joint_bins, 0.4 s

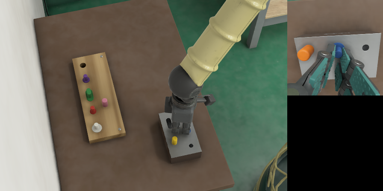R joints 146 -12 28 109 -11 -36 39, 628 98 886, 0 0 -100, 0 100 0, 12. Torso joints 537. Camera 632 761 2097, 8 -53 -85, -99 -13 -2

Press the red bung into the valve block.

128 128 128 128 128 129 128 54 128
